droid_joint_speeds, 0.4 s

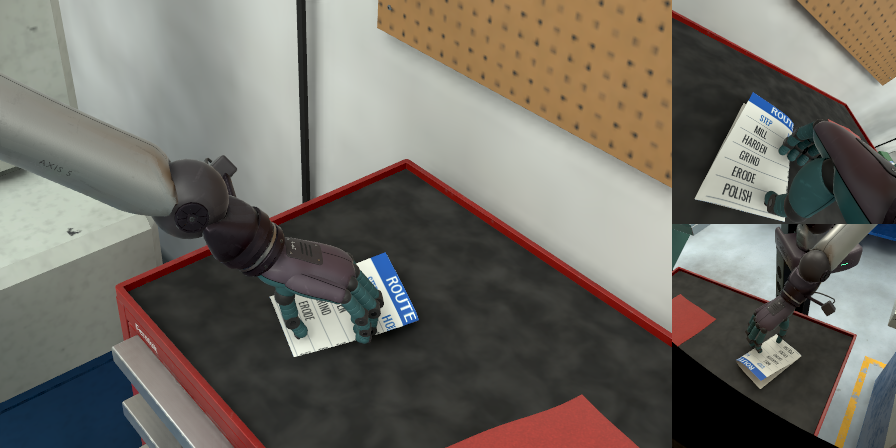R joints -28 48 -69 120 51 12 8, 422 -282 19, 3 -12 -99, 25 -96 13, 49, tips 15 15 124, 21 79 126, 4 79 125, -12 79 122, -28 82 109. Torso joints 719. Camera -316 -375 720, 79 9 -60, 13 -99 1

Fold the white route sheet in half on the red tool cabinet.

[0.28, -0.16, 0.17, -0.10, -0.01, 0.20, -0.14, 0.42, 0.000, -0.003, 0.001, 0.000, 0.000, 0.000, 0.000, 0.000, 0.000, 0.000, 0.000, 0.000, 0.000, 0.000, 0.000, 0.000]
